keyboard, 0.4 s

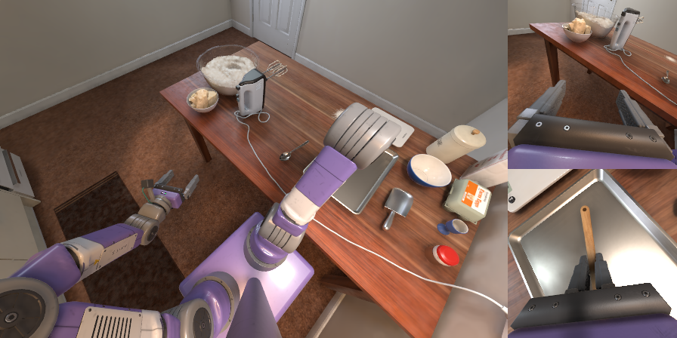R 456 662 406, 50 83 26, 36 7 -93, 15. L -264 590 287, 22 37 90, 97 -5 -22, 94. Camera 690, 0 88 48, 100 0 0

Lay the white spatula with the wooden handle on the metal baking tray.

R> a1 f4 z26
